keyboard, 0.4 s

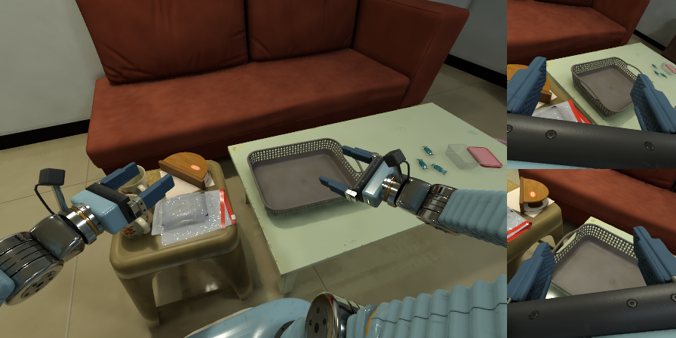R 202 406 415, -63 24 74, 63 -40 67, 87. L -211 352 330, 49 11 87, 87 -15 -47, 94. Camera 1061, 0 71 71, 100 0 0

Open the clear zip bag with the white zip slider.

R> a31 f10 i2 q11 l12 x10 L> r1 w1
